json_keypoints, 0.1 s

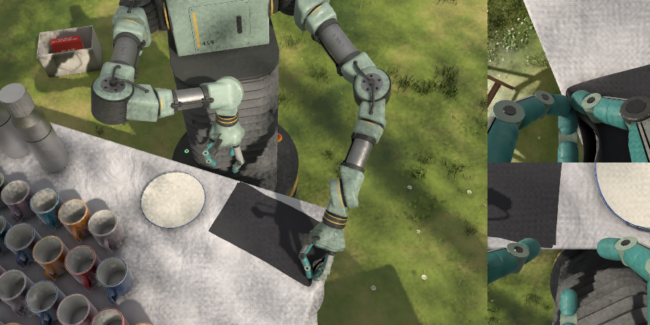R 402 -40 120, 18 -10 -98, -86 -50 -10, 59, tips 0 -38 147, 33 19 147, -33 19 147. L 742 141 28, 59 -40 -70, -53 -85 5, 0, tips 0 11 144, 4 -4 142, -5 -4 143. Camera 1193 -54 1278, -56 4 -83, 15 99 -5
{"right": {"points": [380.3, -27.6, 237.2, 435.8, -19.9, 123.9, 367.9, -59.9, 115.6], "thumb": [0.0, -37.6, 146.6], "index": [32.6, 18.6, 146.7], "middle": [-32.7, 18.8, 146.5]}, "left": {"points": [671.2, 189.1, 112.5, 736.4, 132.2, 28.8, 747.0, 149.2, 27.9], "thumb": [0.0, 10.9, 143.8], "index": [4.3, -4.2, 142.0], "middle": [-5.4, -3.8, 142.8]}}

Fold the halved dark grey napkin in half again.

{"right": {"points": [380.1, -27.5, 237.0, 435.9, -19.7, 123.9, 367.8, -59.9, 115.5], "thumb": [0.0, -38.1, 146.6], "index": [32.7, 18.7, 146.7], "middle": [-32.5, 19.0, 146.4]}, "left": {"points": [678.4, 161.1, 114.1, 742.5, 102.0, 29.3, 764.6, 135.5, 32.2], "thumb": [0.0, -10.1, 129.7], "index": [-18.5, 11.0, 120.7], "middle": [19.4, 11.0, 120.7]}}
